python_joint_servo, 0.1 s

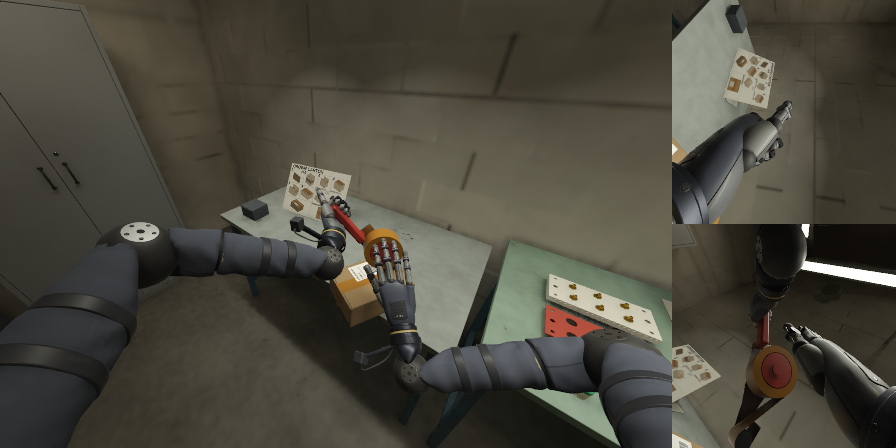R joints 59 44 -107 112 -65 -90 101, 559 -158 1084, 97 -14 -21, 24 21 95, 29, tips 55 104 75, 27 143 97, 5 153 102, -17 145 98, -39 120 89. L joints 94 9 -115 85 -15 -68 -108, 702 -67 1257, 61 -60 52, -79 -44 43, 0, tips 65 -95 80, 22 -46 75, 5 -42 71, -12 -42 70, -29 -47 74. Torso joints 804. Base. Head -3 34. Camera 140 -5 1534, 83 -4 -56, -5 -100 0
right.servo_j([1.027, 0.766, -1.867, 1.959, -1.127, -1.577, 1.765])
right.gripper.move(0.029)
right.move_thumb(0.055, 0.104, 0.075)
right.move_index(0.027, 0.143, 0.097)
right.move_middle(0.005, 0.153, 0.102)
right.move_ring(-0.017, 0.145, 0.098)
right.move_little(-0.039, 0.120, 0.089)
left.servo_j([1.634, 0.163, -2.013, 1.480, -0.267, -1.182, -1.882])
left.gripper.move(0.000)
left.move_thumb(0.065, -0.095, 0.080)
left.move_index(0.022, -0.046, 0.075)
left.move_middle(0.005, -0.042, 0.071)
left.move_ring(-0.012, -0.042, 0.070)
left.move_little(-0.029, -0.047, 0.074)
torso.move(0.804)
base.move(0.000, 0.000, 0.000)
head.move(-0.054, 0.592)

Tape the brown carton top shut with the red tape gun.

right.servo_j([1.027, 0.766, -1.867, 1.961, -1.127, -1.578, 1.762])
right.gripper.move(0.030)
right.move_thumb(0.056, 0.104, 0.075)
right.move_ring(-0.017, 0.145, 0.097)
right.move_little(-0.040, 0.122, 0.086)
left.servo_j([1.652, 0.173, -2.005, 1.500, -0.247, -1.196, -1.900])
left.move_thumb(0.064, -0.096, 0.079)
left.move_index(0.023, -0.046, 0.072)
left.move_middle(0.005, -0.043, 0.066)
left.move_ring(-0.012, -0.042, 0.066)
left.move_little(-0.029, -0.047, 0.072)
